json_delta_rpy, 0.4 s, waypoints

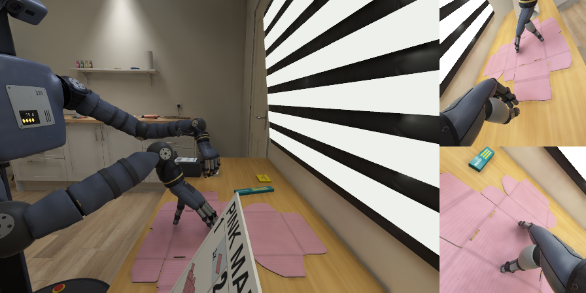R 567 -57 22, -18 0 -98, 98 1 -18, 96, tips 17 14 127, 25 136 106, 4 142 112, -16 136 106, -35 120 90. L 605 226 70, 0 0 -100, -50 86 0, 3, tips 15 -38 125, 21 -56 125, 4 -56 125, -12 -56 122, -27 -59 109. Base. Camera 653 -605 376, 1 98 -22, 100 -1 2

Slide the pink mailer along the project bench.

{"right": {"position": {"x": -0.4, "y": 0.1, "z": -2.9}, "rotation": {"roll": 0.0, "pitch": -0.3, "yaw": -0.1}, "thumb": {"thumb_x": -0.4, "thumb_y": 0.1, "thumb_z": 0.0}, "index": {"index_x": 0.3, "index_y": 0.4, "index_z": -0.1}, "middle": {"middle_x": 0.6, "middle_y": 0.8, "middle_z": 0.2}, "ring": {"ring_x": 0.1, "ring_y": 0.1, "ring_z": -0.1}, "little": {"little_x": -0.1, "little_y": 0.1, "little_z": -0.1}}, "left": {"position": {"x": -0.1, "y": 0.0, "z": 0.1}, "thumb": {"thumb_x": 0.4, "thumb_y": 0.4, "thumb_z": -0.1}, "index": {"index_x": 0.0, "index_y": -0.1, "index_z": -0.1}, "middle": {"middle_x": 0.0, "middle_y": 0.6, "middle_z": 0.2}, "ring": {"ring_x": 0.0, "ring_y": 0.1, "ring_z": 0.0}, "little": {"little_x": 0.1, "little_y": 0.0, "little_z": 0.0}}, "base": {"forward": -0.1, "left": 0.0, "turn_left": 0.0}}
